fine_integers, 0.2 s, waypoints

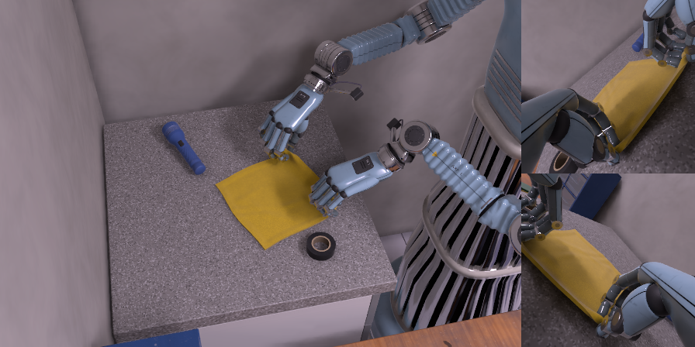R 508 -155 895, 1 0 -100, 85 53 1, 7, tips 17 80 125, 25 102 127, 6 104 126, -11 100 123, -27 103 106. L 444 20 895, 0 0 -100, -100 -1 0, 4, tips 17 -79 125, 24 -99 127, 7 -100 127, -11 -97 122, -27 -100 106. Camera 773 812 1935, -13 -65 -75, -98 20 0
50785,-15507,89516,15194,27427,102,654,1696,7998,12483,2463,10195,12671,629,10409,12638,-1107,10046,12251,-2731,10311,10617,44363,2004,89543,22272,-22111,-9,395,1660,-7949,12488,2407,-9943,12697,678,-10046,12659,-1125,-9708,12227,-2717,-10006,10635

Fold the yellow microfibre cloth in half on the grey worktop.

48039,-16001,89955,15851,27047,110,453,1691,8074,12457,2461,10071,12665,629,10265,12635,-1108,9996,12252,-2708,10286,10613,42404,1712,89901,21716,-22653,-10,123,1656,-8129,12495,2408,-9752,12696,678,-10009,12659,-1126,-9663,12230,-2719,-9947,10634
